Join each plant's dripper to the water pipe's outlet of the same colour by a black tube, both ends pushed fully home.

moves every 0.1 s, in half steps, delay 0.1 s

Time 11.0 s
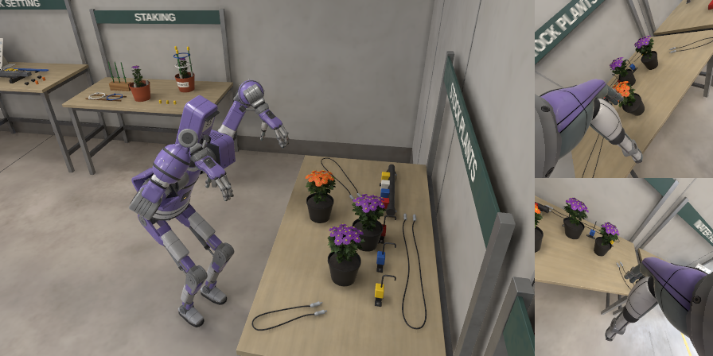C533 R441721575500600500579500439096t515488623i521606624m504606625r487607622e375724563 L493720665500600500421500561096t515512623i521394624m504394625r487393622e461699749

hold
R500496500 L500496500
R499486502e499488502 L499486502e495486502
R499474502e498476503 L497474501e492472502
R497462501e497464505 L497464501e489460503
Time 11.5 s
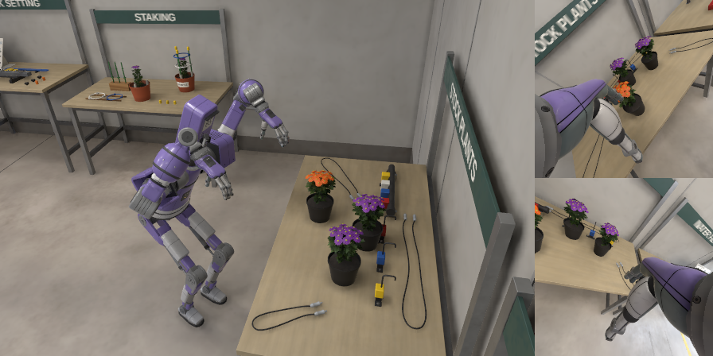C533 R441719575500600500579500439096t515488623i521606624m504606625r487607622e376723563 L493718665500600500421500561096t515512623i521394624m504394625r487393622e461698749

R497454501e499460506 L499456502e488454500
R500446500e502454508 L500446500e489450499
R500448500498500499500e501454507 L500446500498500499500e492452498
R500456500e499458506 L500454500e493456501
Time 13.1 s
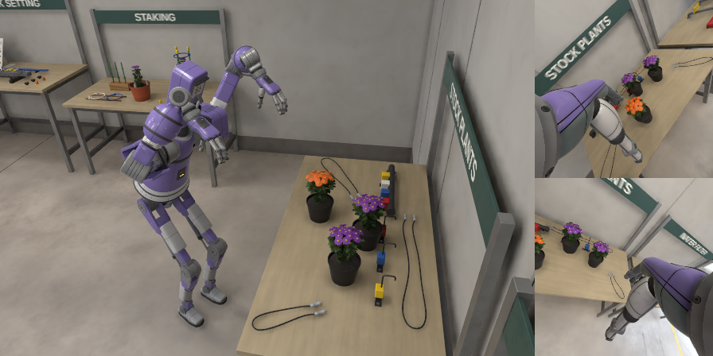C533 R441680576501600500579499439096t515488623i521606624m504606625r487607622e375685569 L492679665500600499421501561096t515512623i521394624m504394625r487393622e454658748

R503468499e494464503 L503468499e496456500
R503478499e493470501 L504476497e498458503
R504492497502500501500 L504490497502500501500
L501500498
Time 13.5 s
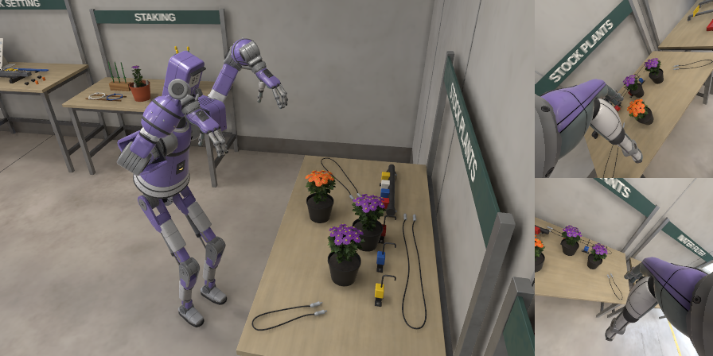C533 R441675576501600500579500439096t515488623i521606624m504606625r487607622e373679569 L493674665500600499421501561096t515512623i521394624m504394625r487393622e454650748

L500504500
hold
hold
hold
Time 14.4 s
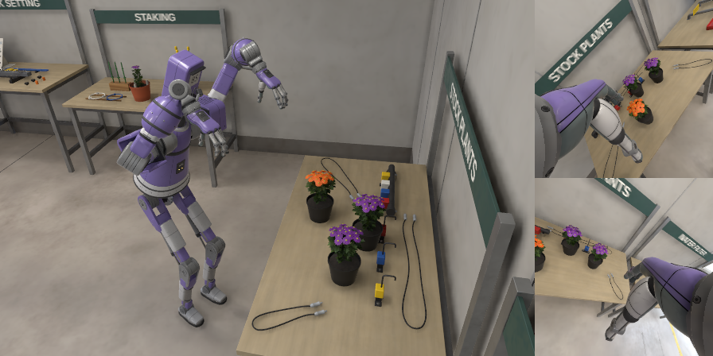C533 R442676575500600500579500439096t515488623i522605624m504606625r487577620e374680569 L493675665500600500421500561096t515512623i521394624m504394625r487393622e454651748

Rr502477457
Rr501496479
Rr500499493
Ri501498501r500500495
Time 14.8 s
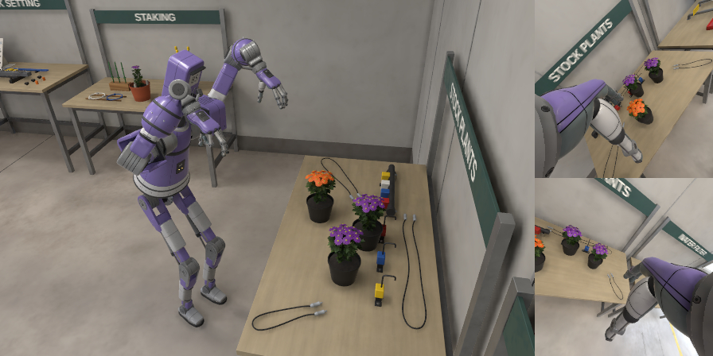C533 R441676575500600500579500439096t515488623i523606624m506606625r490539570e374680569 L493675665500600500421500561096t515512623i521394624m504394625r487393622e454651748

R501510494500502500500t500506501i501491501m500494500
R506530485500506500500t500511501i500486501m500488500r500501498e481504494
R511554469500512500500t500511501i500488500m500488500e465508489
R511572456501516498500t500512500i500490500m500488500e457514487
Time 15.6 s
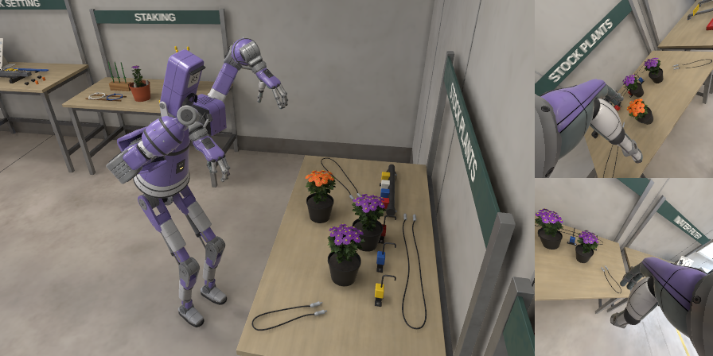C533 R445699563501600502568501427056t515511624i524580626m506583625r490540566e365685565 L493675665500600500421500561096t515512623i521394624m504394625r487393622e454651748

R508592449501520498500t500510500i500489500m501488500
R510586453501518498500t500509500i500494500m500495500
R512590454500518500500t500502500i500497500m500495500
R513590452500520500500t500503500
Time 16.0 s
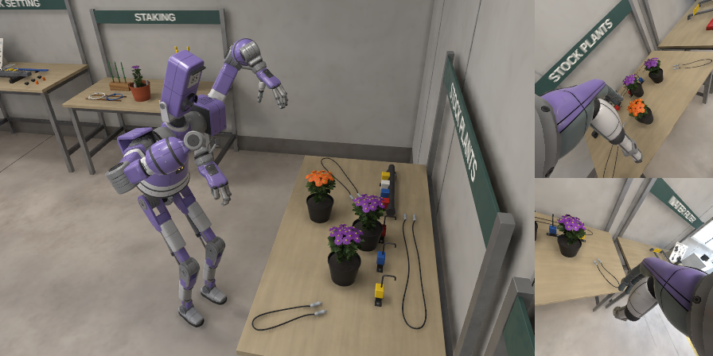C533 R447718553502600503557501418032t515523624i524569626m506571625r490540566e362694562 L493675665500600500421500561096t515512623i521394624m504394625r487393622e454651748

R512592450501520498500t500502499i500497499m500497499
R511592449501520498500t501513497i499493498m500494498r500500498
R510592446501520498500t500502500i500499500m500499500r501500500
R514592443499518497500t501508498i500497499m500496499r500500499
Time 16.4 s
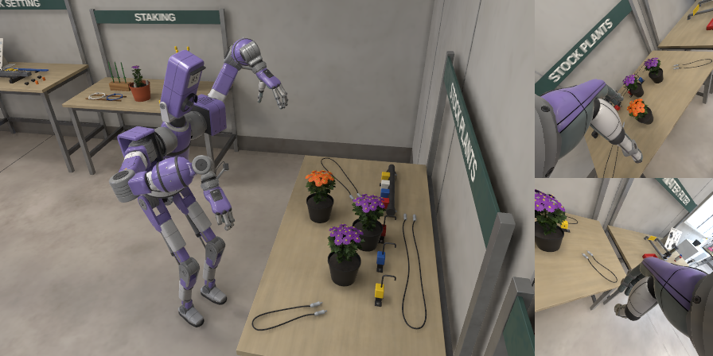C533 R450740540502600504543502410019t516531623i523564624m506565624r490540565e364705561 L493675665500600500421500561096t515512623i521394624m504394625r487393622e454651748

R516590447499518497500t499495502i500504501m500502501r500500501
R517590450501520498500m500502501
R517592450501520498500e532528504
R515594449498518499500t500498500
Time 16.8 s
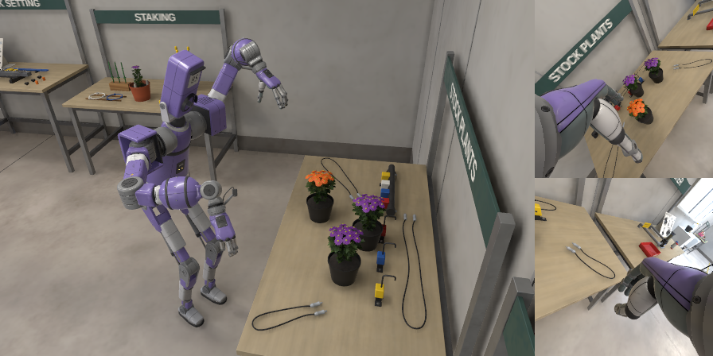C533 R453760529504600504530503405026t515526625i523567625m507567625r490540566e369712562 L493675665500600500421500561096t515512623i521394624m504394625r487393622e454651748

R513594448498518499500
R511594451499518497500
R510576462499516497500
R506554473499510497500
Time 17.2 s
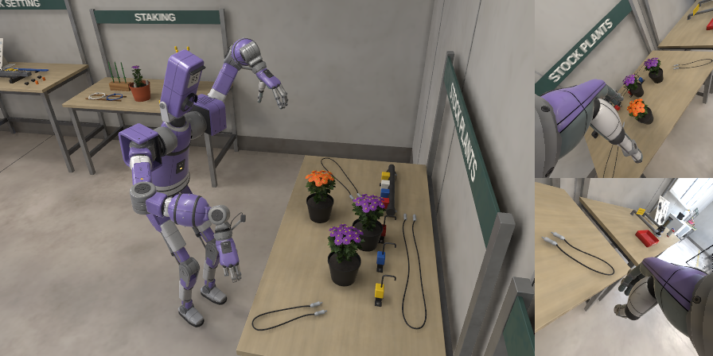C533 R456779519505600504518503402027t515526624i523568625m507568625r490540566e377720564 L493675665500600500421500561096t515512623i521394624m504394625r487393622e454651748

R503528486498506499500
R501512494
hold
hold
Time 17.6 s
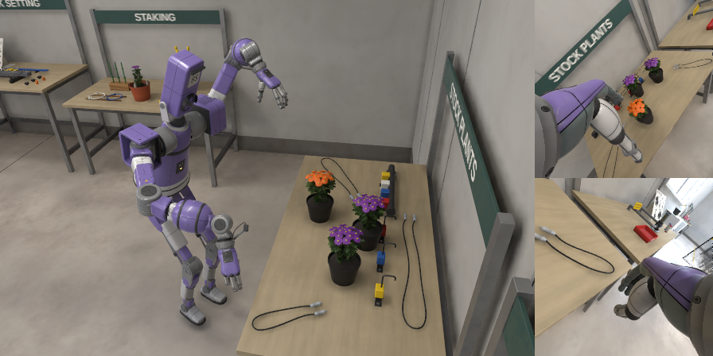C533 R456783517505600503515502401027t515526624i523568625m507568625r490540566e379722565 L493675665500600500421500561096t515512623i521394624m504394625r487393622e454651748

hold
B504500502
B515500507
B529501513
B542502518
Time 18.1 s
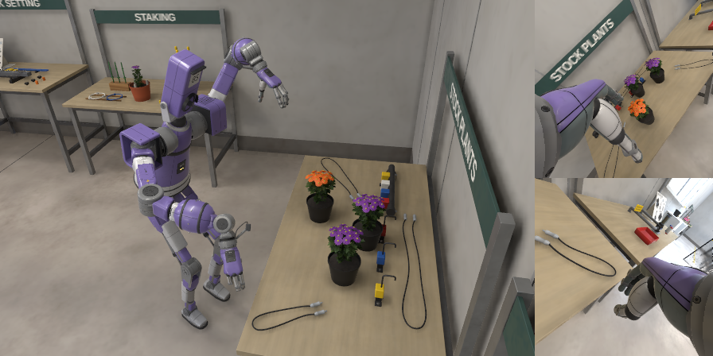C533 R463782516506600503517502401027t515526624i523568625m507568625r490540566e386722561 L497674664501600499420501560096t515512623i521394624m504394625r487393622e457651746

B553502523
B559503526
B562503528
B560503527
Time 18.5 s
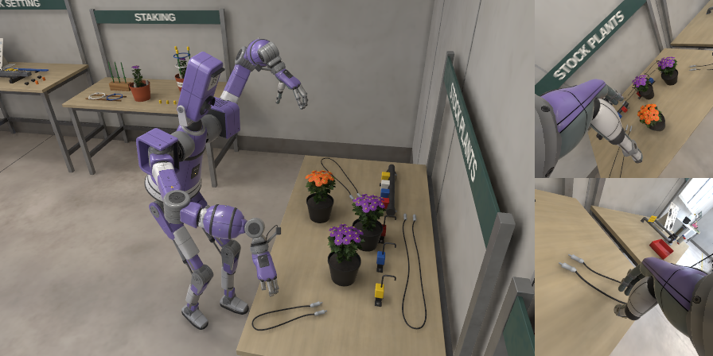C533 R492783510505600503523502403027t515526624i523568625m507568625r490540566e407722552 L516675660500600500416500554096t515512623i521394624m504394625r487393622e468651741

B555502525
B545502520
B532501514
B518501508
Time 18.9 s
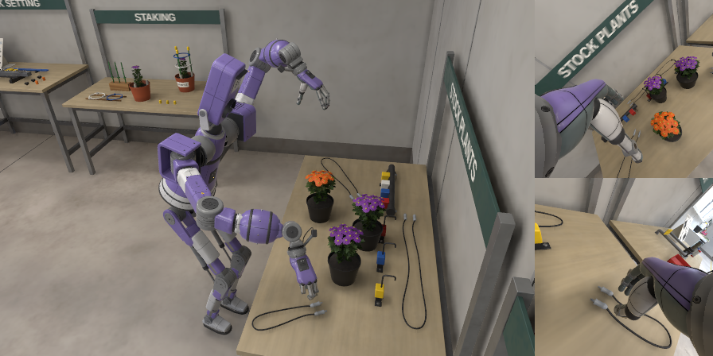C533 R524784505504600504530502405027t515526624i523568625m507568625r490540566e440722540 L538675656500600500412500548096t515512623i521394624m504394625r487393622e486651733

hold
hold
hold
hold
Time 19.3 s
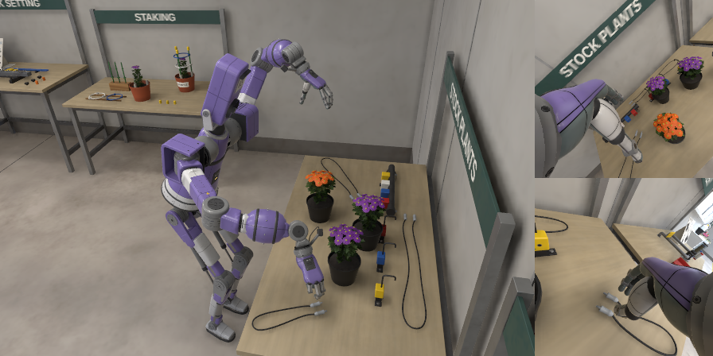C533 R525783506505600504530502405027t515526624i523568625m507568625r490540566e442722540 L538675657500600500412500548096t515512623i521394624m504394625r487393622e487651733

hold
hold
hold
hold
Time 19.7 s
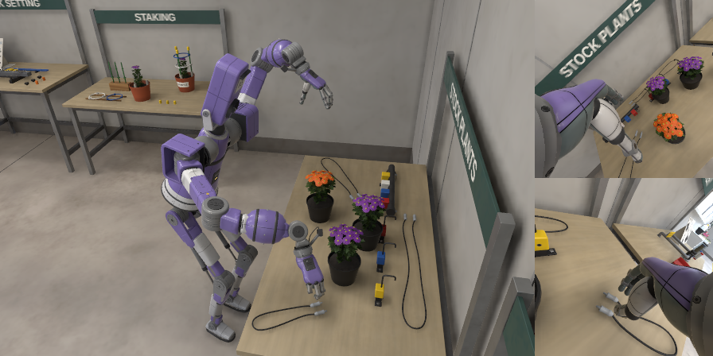C533 R525783505505600504530502405027t515526624i523568625m507568625r490540566e442722540 L538675657500600500412500548096t515512623i521394624m504394625r487393622e486651733

R497520505
R495544509
R495564509500498500500
R498570503
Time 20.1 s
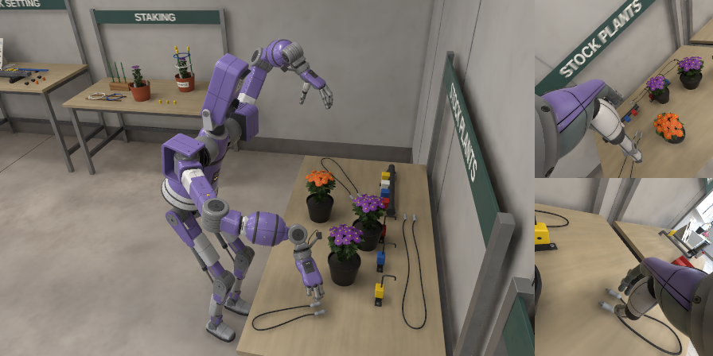C533 R525791507505600504531502405027t515526624i523568625m507568625r490540566e442725541 L538675657500600500412500548096t515512623i521394624m504394625r487393622e487651733

R500562500
R502548501
R500532500
R498522499
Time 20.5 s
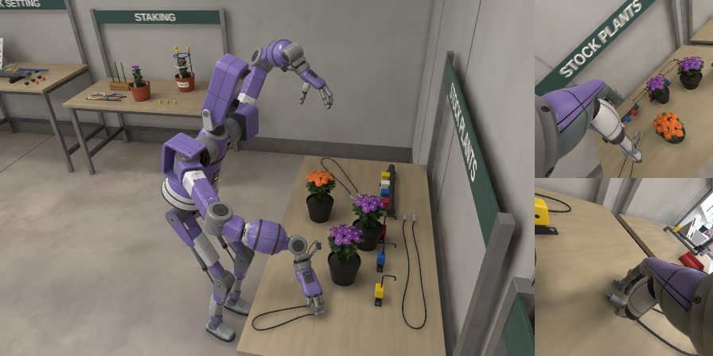C533 R525801507505600504531502405026t515526624i523568625m506567625r490540566e444730543 L538675657500600500412500548096t515512623i521394624m504394625r487393622e487651733

R498512499
R498510499502500501500
R498510499m500503501
Rm500504501
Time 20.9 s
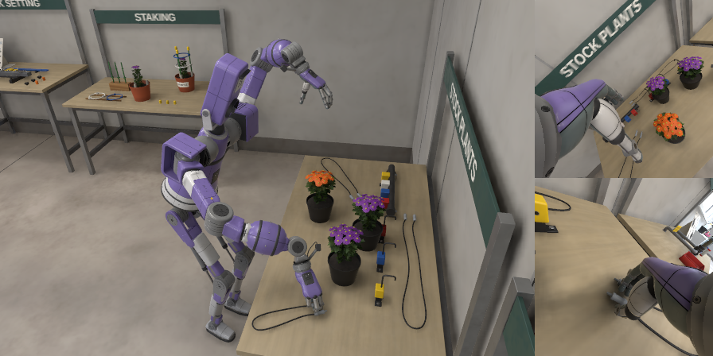C533 R525802507505600503531501405026t515526624i523568625m506565624r490540566e444730543 L538675657500600500412500548096t515512623i521394624m504394625r487393622e487651733

hold
Rm500505502
Rm500505502
hold
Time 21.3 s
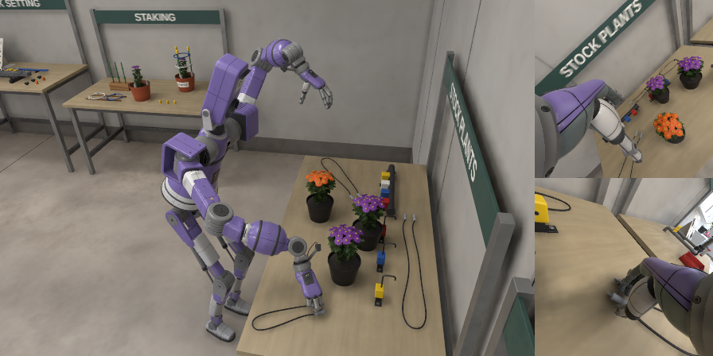C533 R525802507505600503531501405026t515526624i523568625m506566625r490540566e444730543 L538675657500600500412500548096t515512623i521394624m504394625r487393622e487651733

Rm500505502
Rm500506502
hold
Rm500504501
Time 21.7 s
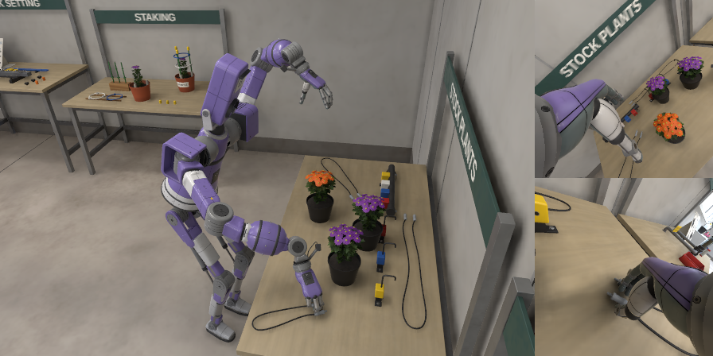C533 R525802507506600503531501405027t515526624i523568625m506567625r490540566e444730543 L538675657500600500412500548096t515512623i521394624m504394625r487393622e487651733

Rt500505500i500495500m500497500
Rm500496500
Ri500495500m500496500
R497510501t500504500i500495500m500497501
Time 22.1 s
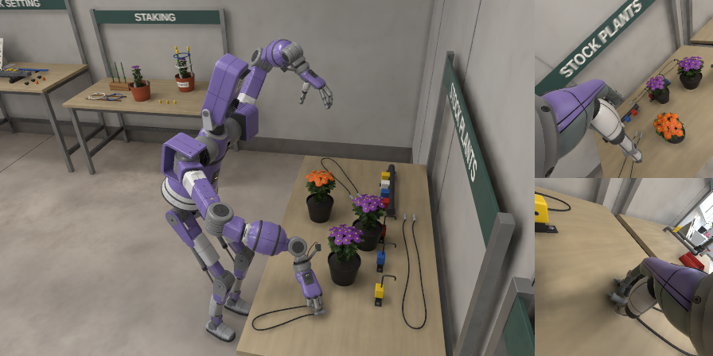C533 R525802506505600503531501405017t515530624i523563625m506562624r490540566e444730543 L538675657500600500412500548096t515512623i521394624m504394625r487393622e487651733

Ri500495500m500497501
Rt500504500i500495500m500498501
Rt500499500i500495500m500502501
Ri500494500
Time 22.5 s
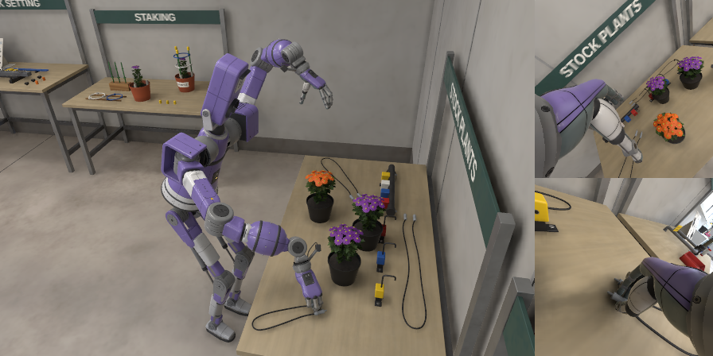C533 R525802507505600503531501405011t515532625i523558626m506558625r490540566e444730543 L538675657500600500412500548096t515512623i521394624m504394625r487393622e487651733

Rt500505499i500498499m500499500
Rt501512497i499497498m500497499r500500498
Rt502517495i499496497m500495498r500500497
hold
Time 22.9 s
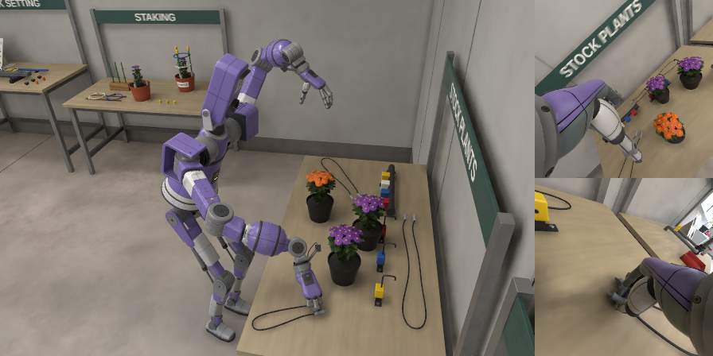C533 R525802507505600504531502405009t515533624i524557625m506558624r490540564e444731543 L538675657500600500412500548096t515512623i521394624m504394625r487393622e487651733

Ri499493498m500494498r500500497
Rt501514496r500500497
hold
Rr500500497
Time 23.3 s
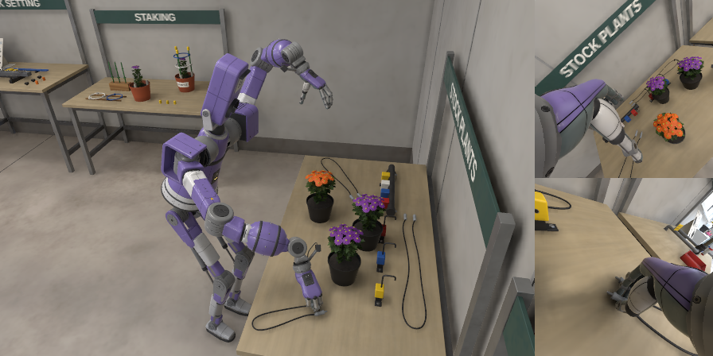C533 R525802507505600504531502405009t515534624i524557626m507558625r490540561e444731543 L538675657500600500412500548096t515512623i521394624m504394625r487393622e487651733

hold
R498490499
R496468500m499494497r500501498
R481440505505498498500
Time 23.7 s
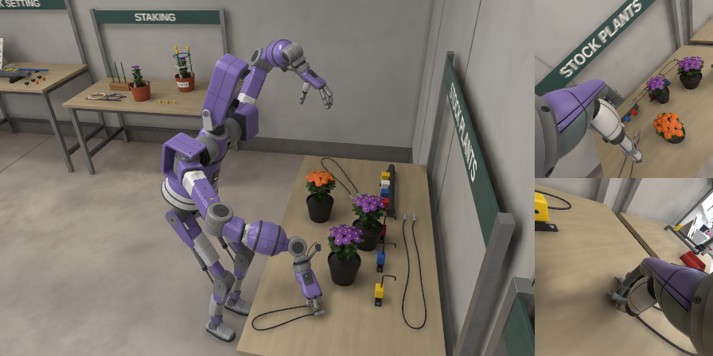C533 R524800507505600504531502405009t515534624i524557626m507558625r490541558e443729542 L539675657500600500412500548096t515512623i521394624m504394625r487393622e487651733

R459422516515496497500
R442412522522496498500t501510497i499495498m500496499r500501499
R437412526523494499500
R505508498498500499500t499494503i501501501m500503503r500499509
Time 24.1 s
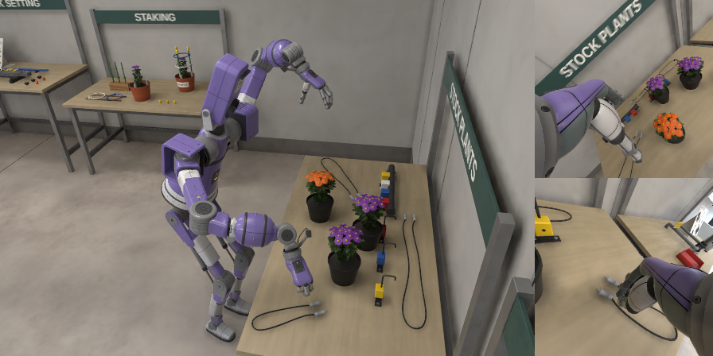C533 R514782511506598516534513407000t516544622i523552624m506553623r490542556e428721535 L538675657500600500412500548096t515512623i521394624m504394625r487393622e487651733

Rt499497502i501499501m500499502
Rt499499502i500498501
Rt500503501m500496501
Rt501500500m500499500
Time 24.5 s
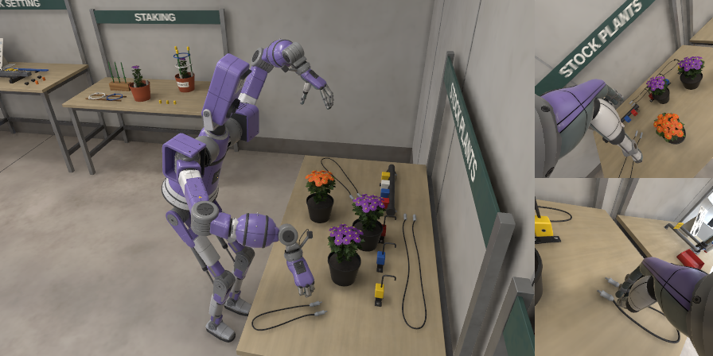C533 R518788509507599512533509406000t515541624i524552626m506552625r490540566e433723536 L539675657500600500412500548096t515512623i521394624m504394625r487393622e487651733

Rt501507498i499495499m500496499r500500499
R503502499t501511496i499494498m500494497r500500497
R515512497495502502500t501507497i499498498m500498498r500500498
R528524495489506503500t500496500i500505500m500507500r500500501
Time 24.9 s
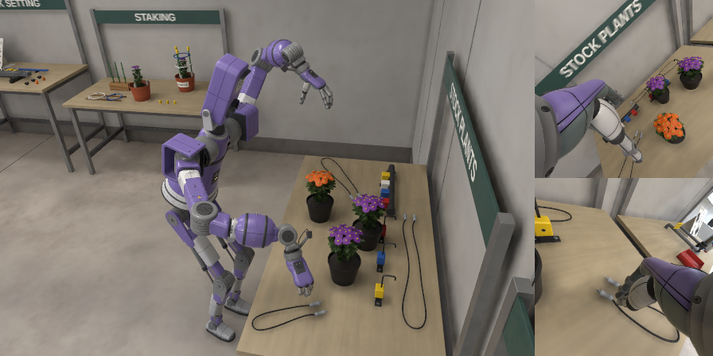C533 R519789509506599510533508406000t515542624i524550625m507550625r490541563e434724537 L538675657500600500412500548096t515512623i521394624m504394625r487393622e487651733

R528538495489506503500t500487501i501514501m501514501
R519550495492504502500t500485501m500514501r500500502
R506550497i500510500
R500544500t500495500
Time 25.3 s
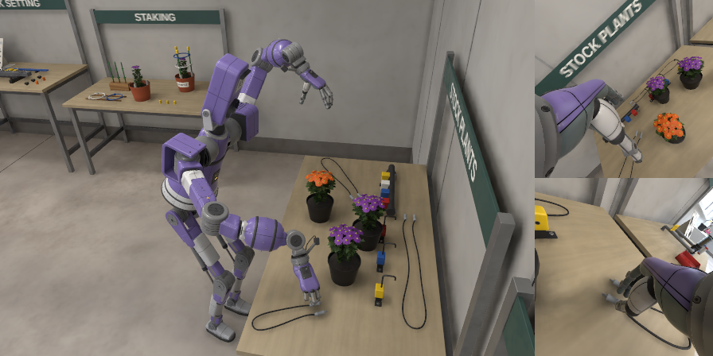C533 R523798508505600505530503405020t515529625i524564626m507565626r490540566e441728541 L539675657500600500412500548096t515512623i521394624m504394625r487393622e487651733

R498534499
R502524501
R502514501
hold
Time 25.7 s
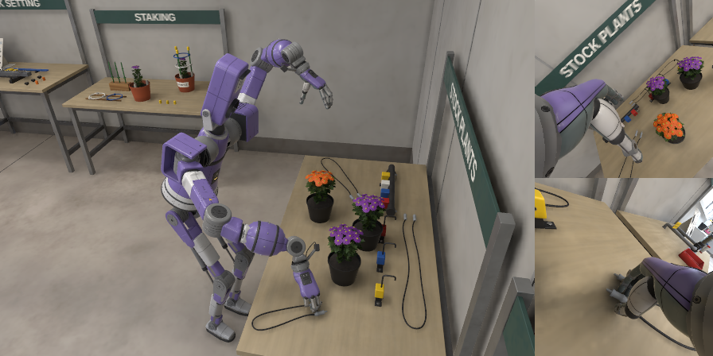C533 R523803508505600504530502404023t515527625i524565626m506565625r490540566e442731542 L538675657500600500412500548096t515512623i521394624m504394625r487393622e487651733

R499506502
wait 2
R503506502t500503500i500498500m500500501
R505506503t500506500i500495500m500496501
Rt500506500i500495500
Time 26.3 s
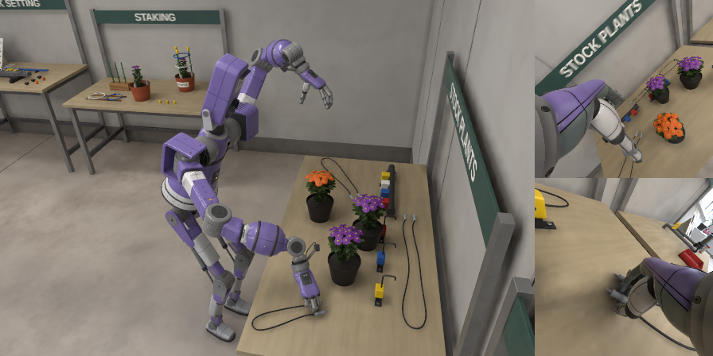C533 R523803508505600504529502404020t515529625i524564625m506564625r490540566e443731543 L538675657500600500412500548096t515512623i521394624m504394625r487393622e487651733

Rt500505500i500495500m500496501
Rt500505500i500494500m500496500
Rt500501500i500494500m500495500
R500506504t500504499i500498499m500499500
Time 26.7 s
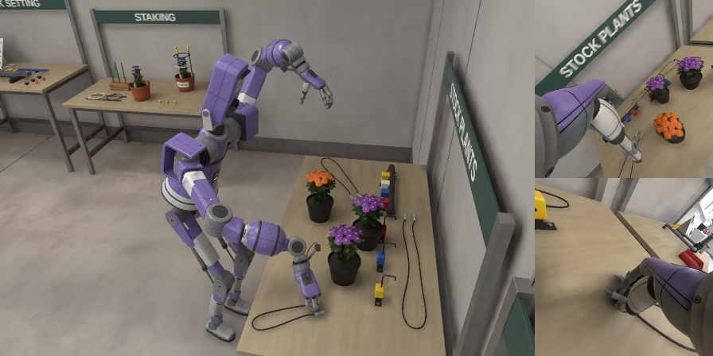C533 R524802508505600504530502404011t515533625i524559626m506560625r490540566e443731543 L538675657500600500412500548096t515512623i521394624m504394625r487393622e487651733

Rt501511496i499496497m500497498r500500499
Rt502518494i498494497m500495497r500500497
Rt502519493i498492497m500493497
R499500502t502517494r500500497
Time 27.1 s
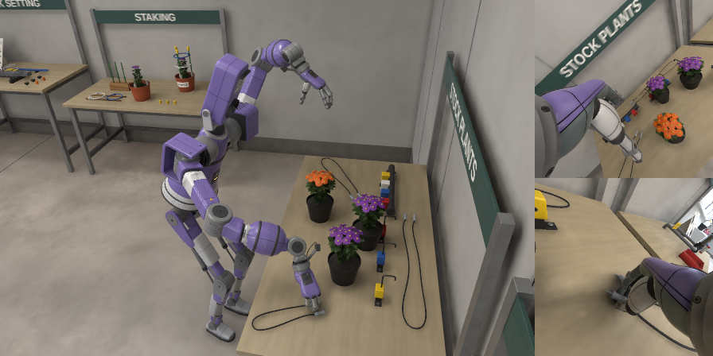C533 R524803508505600504530502405009t515535624i524559625m506560624r490541564e443731543 L538675657500600500412500548096t515512623i521394624m504394625r487393622e487651733

R497482501i498491497r500500497
R492456502502498501500
R475428511509498500500r500500497
R456414521517496498500
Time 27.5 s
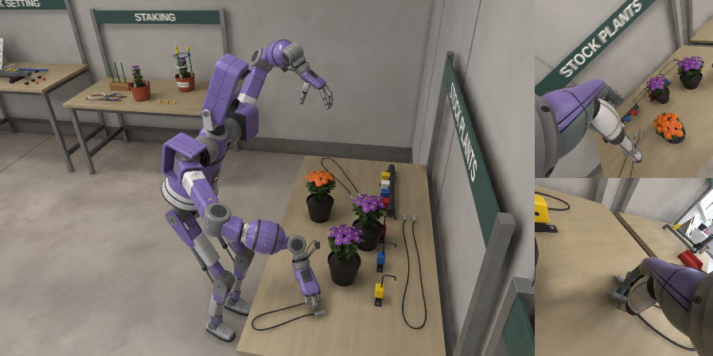C533 R522797509505600505530503405009t515535624i523559625m507560625r490541561e439727539 L539675657500600500412500548096t515512623i521394624m504394625r487393622e487651733

R442408525523494497500r500501497
R435410525524494498500
R435414525526492499500
R435416525528492500500r500501498
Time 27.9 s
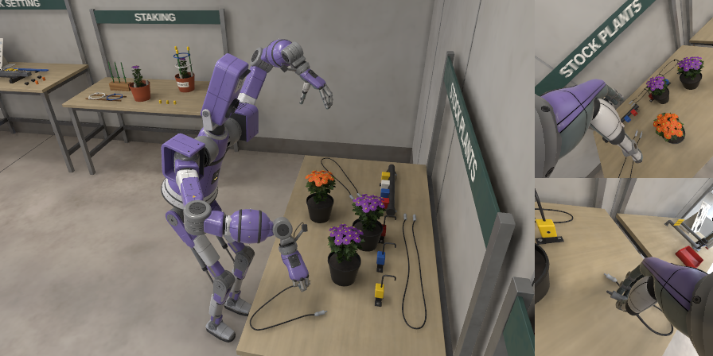C533 R512780514507598518533515407009t515535624i523559625m507560625r490541558e426720534 L538675657500600500412500548096t515512623i521394624m504394625r487393622e487651733

R437422526528492500500
R439422527525490500500
R442416534525490500500
R442412541525492500500
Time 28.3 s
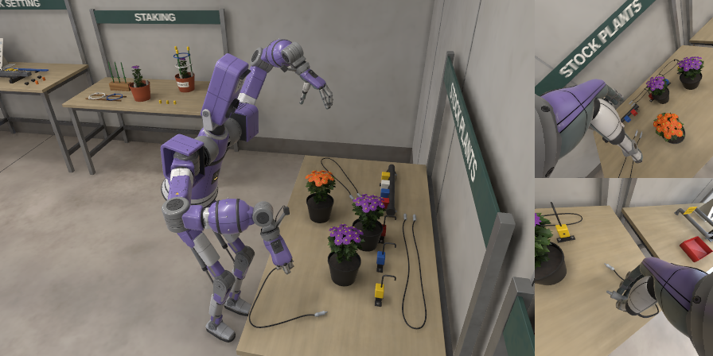C533 R499763520506593536539531413009t515535624i523558625m507560625r490542556e411714532 L538675657500600500412500548096t515512623i521394624m504394625r487393622e487651733

R446412547523492499500
R453416551522492501500
R459424557520494502500e476476502
R463426566517496503500
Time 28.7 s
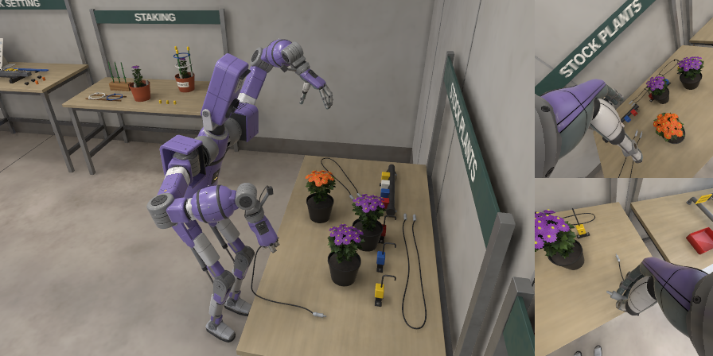C533 R486742532504585552544545423009t515535624i523558625m507560625r490542556e400708532 L538675657500600500412500548096t515512623i521394624m504394625r487393622e487651733

R469428579517498503500
R476428587514498503500
R485434592511498504500
R494442593510500503500
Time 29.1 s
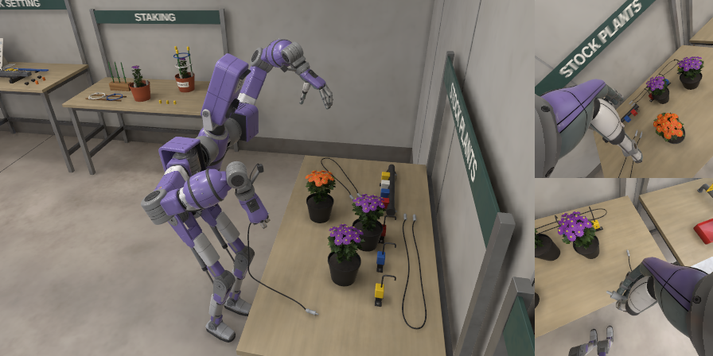C533 R480727549502580560545553428009t515535624i523558625m507560625r490542556e399704532 L538675657500600500412500548096t515512623i521394624m504394625r487393622e487651733

R497440595510502503500
R494438596507502504500e537466503
R492438599507502504500e544462504
R494442596508502502500e544460507
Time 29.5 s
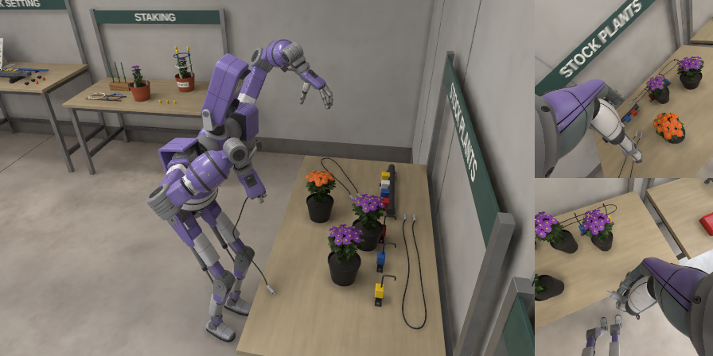C533 R478714569501577564543557430009t515535624i523558625m507560625r490542556e407698532 L538675657500600500412500548096t515512623i521394624m504394625r487393622e487650733

R494444593510502503500m499492496r500501500
R492448587
R493460569505500503500
R497474551505500503500
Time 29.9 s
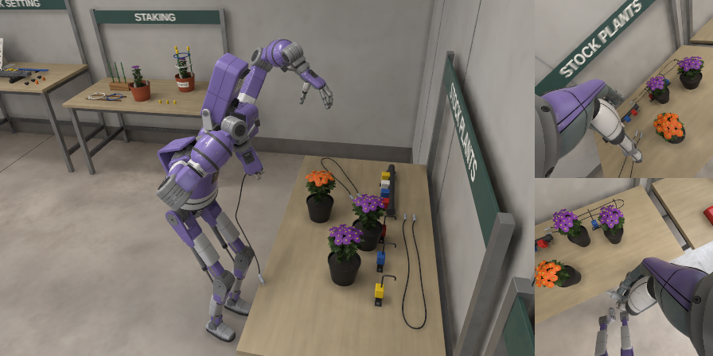C533 R477703588501574567541561432009t515535624i523558625m506559625r490543556e416690535 L538675657500600500412500548096t515512623i521394624m504394625r487393622e487650733

R500488525
hold
hold
hold
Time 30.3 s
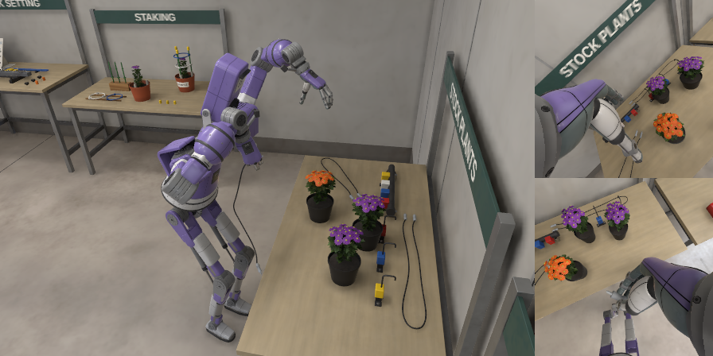C533 R476700593500573569540563433009t515535624i523558625m506559625r490543556e418689535 L538675657500600500412500548096t515512623i521394624m504394625r487393622e487650733

hold
hold
hold
hold
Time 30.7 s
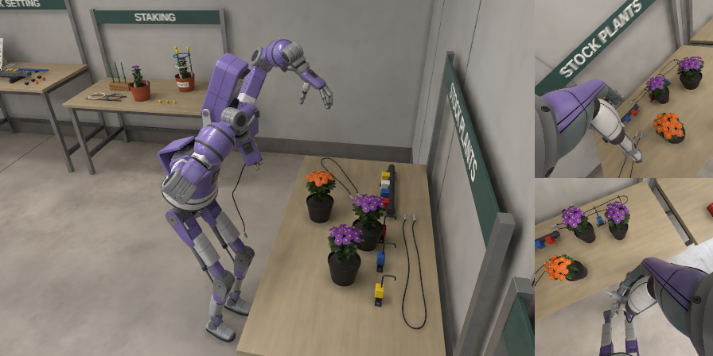C533 R476700593500572569540563433009t515535624i523558625m506559625r490543556e418689535 L538675657500600500412500548096t515512623i521394624m504394625r487393622e486650733

hold
hold
hold
hold
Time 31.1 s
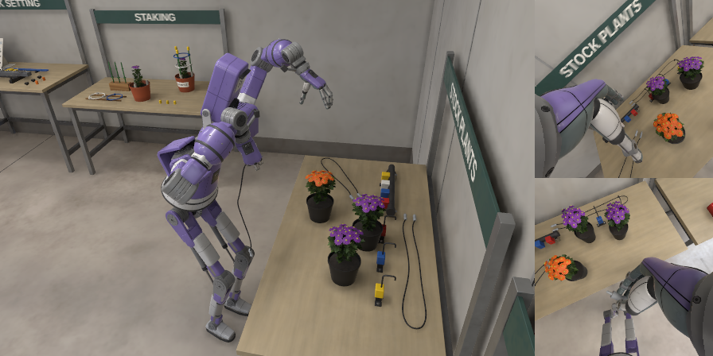C533 R476700593500572569540563433009t515535624i523558625m506559625r490543556e418689535 L538675657500600500412500548096t515512623i521394624m504394625r487393622e487650733

hold
hold
hold
hold
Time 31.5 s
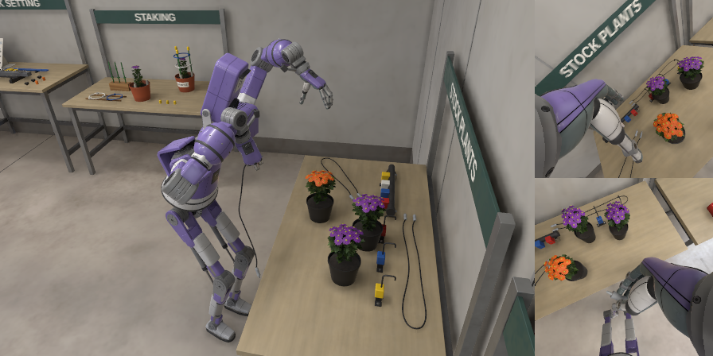C533 R476700593500572569540563433009t515535624i523558625m506559625r490543556e418689535 L538675657500600500412500548096t515512623i521394624m504394625r487393622e487650733

hold
hold
hold
hold
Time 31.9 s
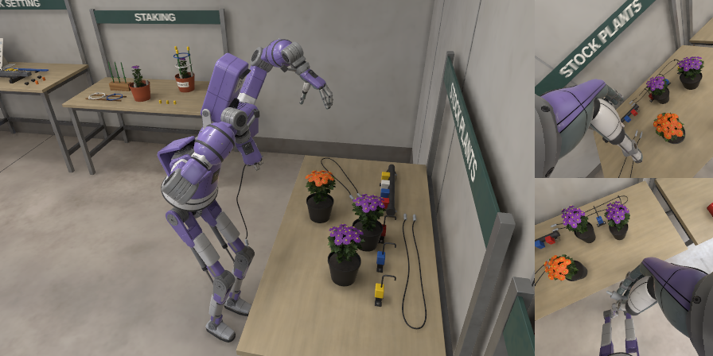C533 R476700593500572569540563433009t515535624i523558625m506559625r490543556e418689535 L538675657500600500412500548096t515512623i521394624m504394625r487393622e487650733

hold
hold
hold
hold
